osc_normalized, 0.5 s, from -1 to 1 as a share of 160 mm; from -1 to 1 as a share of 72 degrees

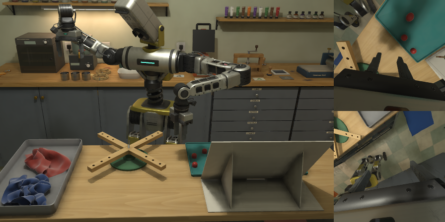R 251 -353 408, 0 0 -100, 0 -100 0, 110. L 381 239 118, 1 -1 -100, 65 76 0, 44. Base. Camera 1553 485 761, -88 -23 -40, -26 97 1

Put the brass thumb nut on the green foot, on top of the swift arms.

[0.000, 0.000, 0.000, 0.000, 0.000, 0.000, -1.00, -0.219, 0.685, -0.013, 0.004, -0.001, -0.108, 0.19, 0.000, 0.000, 0.000]
